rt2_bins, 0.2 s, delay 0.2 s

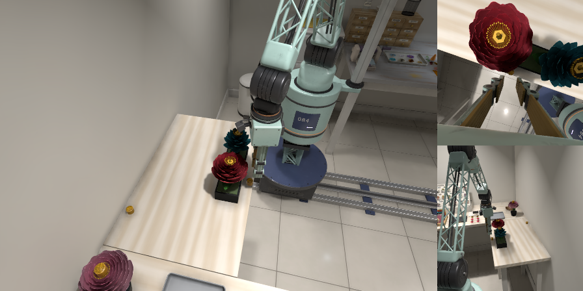R 673 -213 97, -1 0 -100, -98 -21 1, 38. Base. Camera 1278 -208 788, -69 -17 -70, -23 97 0

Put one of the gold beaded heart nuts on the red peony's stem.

0 128 125 111 128 128 128 201 128 128 128
